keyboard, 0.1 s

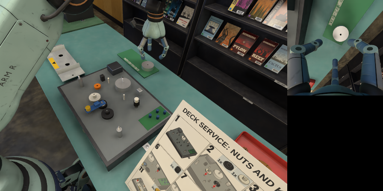R 59 386 597, 1 100 -1, 79 0 62, 74, tips 0 -45 147, 39 23 147, -39 22 147. Base. Camera 1295, 5 75 66, 100 -6 0

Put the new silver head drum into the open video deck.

> a3 f11 w7
